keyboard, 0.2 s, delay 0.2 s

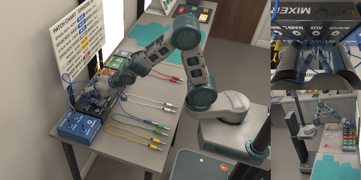R -190 809 828, -67 70 25, -71 -50 -49, 33, tips 0 -26 157, 26 0 157, 0 26 158, -27 0 157. Base. Camera 1758, 1 68 73, 100 -2 0

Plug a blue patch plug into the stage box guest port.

> d27 r15 s11 k1 l3
